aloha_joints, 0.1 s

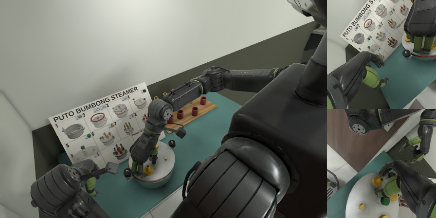R joints 74 0 -90 93 77 -54 -5, 325 198 932, 0 0 -100, -12 99 0, 47, tips 15 16 125, 24 78 126, 6 78 126, -10 40 67, -21 39 60. L joints 9 25 33 127 49 -112 -21, 369 369 972, 0 0 -100, -93 36 0, 41, tips 15 -19 124, 23 -75 125, 6 -75 125, -10 -40 66, -22 -39 60. Torso joints 459. Base. Camera 11 356 1470, 61 -49 -62, -66 -75 -6
[0.152, 0.432, 0.575, 2.209, 0.863, -1.948, -0.373, 0.42, 0.015, -0.019, 0.124, 0.023, -0.075, 0.125, 0.006, -0.075, 0.125, -0.010, -0.040, 0.066, -0.022, -0.039, 0.060, 1.287, 0.001, -1.564, 1.622, 1.343, -0.946, -0.096, 0.49, 0.015, 0.016, 0.125, 0.024, 0.078, 0.126, 0.006, 0.078, 0.126, -0.010, 0.040, 0.067, -0.021, 0.039, 0.060, 0.459, 0.000, 0.000, 0.000]

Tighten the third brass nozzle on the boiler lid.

[0.152, 0.432, 0.576, 2.209, 0.863, -1.948, -0.373, 0.42, 0.015, -0.019, 0.124, 0.023, -0.074, 0.125, 0.006, -0.075, 0.125, -0.010, -0.040, 0.066, -0.021, -0.039, 0.060, 1.281, 0.003, -1.569, 1.626, 1.333, -0.942, -0.091, 0.48, 0.015, 0.016, 0.125, 0.024, 0.077, 0.126, 0.006, 0.077, 0.126, -0.010, 0.040, 0.067, -0.021, 0.039, 0.060, 0.459, 0.000, 0.000, 0.000]
